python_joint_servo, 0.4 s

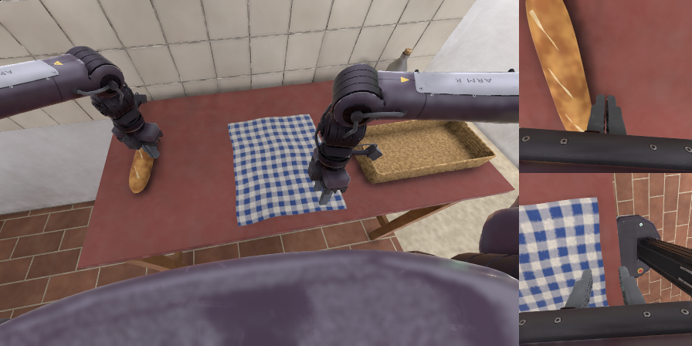R joints 102 54 -108 126 -83 12 72, 329 -201 103, -21 0 -98, -98 1 21, 36. L joints 105 42 -121 83 -70 13 115, 547 280 75, 0 1 -100, -27 -96 -1, 3. Torso joints 739. Base. Camera 123 -9 594, 51 -6 -86, -13 -99 0
right.servo_j([1.788, 0.935, -1.880, 2.207, -1.453, 0.218, 1.252])
right.gripper.move(0.036)
left.servo_j([1.827, 0.724, -2.116, 1.455, -1.218, 0.222, 2.013])
left.gripper.move(0.003)
torso.move(0.739)
base.move(0.000, 0.000, 0.000)

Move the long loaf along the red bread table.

left.servo_j([1.809, 0.726, -2.111, 1.270, -1.254, 0.273, 2.031])
left.gripper.move(0.072)
